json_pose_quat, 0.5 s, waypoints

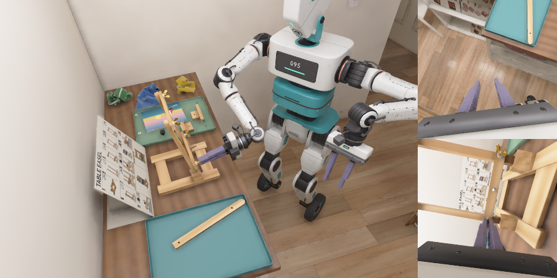R 662 -100 125, 85 -47 -22, -21 7 -97, 5. L 490 381 208, 26 -1 -97, -4 -100 0, 42. Base. Camera 1194 553 1042, -48 -54 -69, -69 72 -9
{"right": {"position": [0.662, -0.100, 0.125], "rotation": [0.307, -0.410, 0.665, -0.543], "gripper": 0.005}, "left": {"position": [0.490, 0.381, 0.208], "rotation": [0.001, 0.991, -0.021, 0.131], "gripper": 0.042}, "base": [0.000, 0.000, 0.000]}

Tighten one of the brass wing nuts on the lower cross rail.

{"right": {"rotation": [0.382, -0.310, 0.716, -0.496], "gripper": 0.004}}
